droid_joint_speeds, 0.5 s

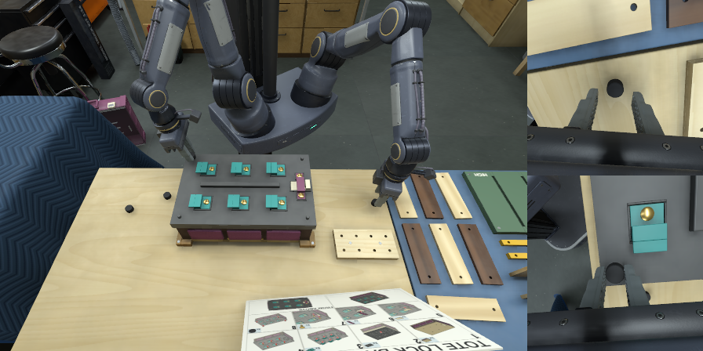R joints 51 -16 -24 130 -3 53 -129, 121 -411 154, 12 18 -98, 81 -58 -1, 22. L joints -25 59 -9 78 -14 51 69, 535 25 44, 0 0 -100, 63 -78 0, 42. Torso joints 530. Base. Camera 692 -527 770, -49 33 -81, 57 82 -1

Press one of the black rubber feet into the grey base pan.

[-0.01, 0.02, -0.02, 0.01, 0.01, -0.03, -0.02, 1.00, 0.00, 0.00, 0.00, 0.00, 0.00, 0.00, 0.00, 0.62, 0.000, 0.000, 0.000, 0.000]
